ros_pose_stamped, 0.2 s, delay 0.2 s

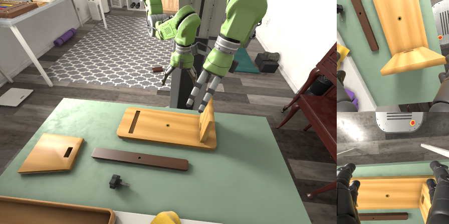R 312 -65 138, 0 0 -100, 0 100 0, 126, tips 18 -74 147, 18 74 147, -18 74 147, -18 -74 147. L 499 20 237, 15 -18 -97, -92 33 -20, 126, tips 18 93 134, 18 -93 134, -18 -93 134, -18 93 134. Base. Camera 893 -55 572, -67 -6 -74, -13 99 4
right_pose: {position: {x: 0.3116, y: -0.0650, z: 0.1383}, orientation: {x: 0.000, y: -1.000, z: 0.000, w: 0.001}}
right_gripper: {position: 0.1261}
right_thumb: {thumb_x: 0.0184, thumb_y: -0.0738, thumb_z: 0.1467}
right_index: {index_x: 0.0184, index_y: 0.0736, index_z: 0.1467}
right_middle: {middle_x: -0.0184, middle_y: 0.0736, middle_z: 0.1467}
right_ring: {ring_x: -0.0184, ring_y: -0.0737, ring_z: 0.1467}
left_pose: {position: {x: 0.4991, y: 0.0197, z: 0.2373}, orientation: {x: -0.567, y: 0.815, z: -0.118, w: 0.009}}
left_gripper: {position: 0.1261}
left_thumb: {thumb_x: 0.0181, thumb_y: 0.0934, thumb_z: 0.1339}
left_index: {index_x: 0.0184, index_y: -0.0928, index_z: 0.1342}
left_middle: {middle_x: -0.0184, middle_y: -0.0933, middle_z: 0.1339}
left_ring: {ring_x: -0.0184, ring_y: 0.0929, ring_z: 0.1341}
base: {forward: 0.0000, left: 0.0000, turn_left: 0.000}

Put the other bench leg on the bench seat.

right_pose: {position: {x: 0.3118, y: -0.0625, z: 0.1384}, orientation: {x: 0.000, y: -1.000, z: 0.001, w: 0.001}}
left_pose: {position: {x: 0.4994, y: 0.0224, z: 0.2372}, orientation: {x: -0.566, y: 0.815, z: -0.119, w: 0.008}}
left_thumb: {thumb_x: 0.0180, thumb_y: 0.0933, thumb_z: 0.1339}
left_middle: {middle_x: -0.0184, middle_y: -0.0940, middle_z: 0.1337}
left_ring: {ring_x: -0.0184, ring_y: 0.0930, ring_z: 0.1340}
base: {forward: -0.0010, left: -0.0232, turn_left: 0.032}
